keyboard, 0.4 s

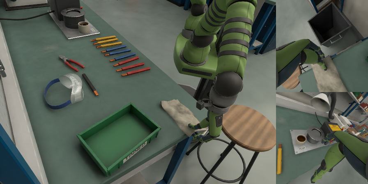R -167 383 1299, 0 100 0, -98 0 21, 118, tips 15 -28 141, 23 110 144, 6 110 144. L 268 583 439, -29 84 45, -46 -53 71, 13, tips 15 -28 147, 23 -57 144, 6 -54 144. Camera 599, 6 68 73, 100 -9 0

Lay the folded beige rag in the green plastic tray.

L> d2 r1 s2 i8 j5 x12 thumb 0 -6 -1 index 0 7 -1 middle 0 -1 0
